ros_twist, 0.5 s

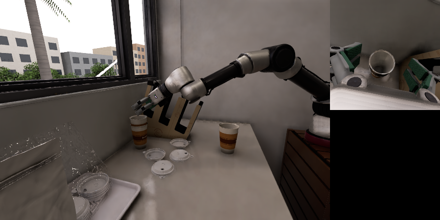R 1136 250 210, 83 -1 -56, -2 -100 0, 112. Camera 764 889 375, 36 -90 -24, -93 -36 -4

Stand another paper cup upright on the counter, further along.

twist: {linear: {x: 0.053, y: -0.002, z: -0.085}, angular: {x: 0.00, y: 0.00, z: 0.00}}
gripper: {position: 0.112}
